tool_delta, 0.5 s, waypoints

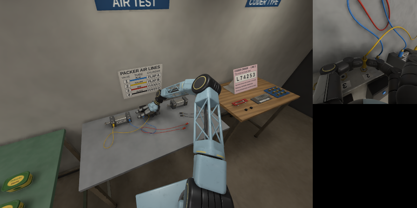R -79 870 821, -46 88 -11, -81 -47 -35, 6, tips 0 -17 157, 30 122 159, 0 12 159, -30 124 157. Base. Camera 916, 0 65 76, 100 0 0

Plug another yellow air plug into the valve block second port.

R493500500500498500494t500514492i500504496m500478486r500500500 B500500500
